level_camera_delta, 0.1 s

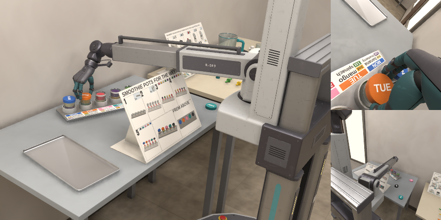R -335 832 1839, 0 100 0, -59 0 -81, 58, tips 15 9 123, 24 83 123, 6 82 123, -8 28 65, -17 31 57. Base. Camera 914, 3 44 90, 100 -6 0

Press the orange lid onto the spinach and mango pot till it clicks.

R500500500500500500512t499495499i500506500m500506500r499501505l499500507 B500500500
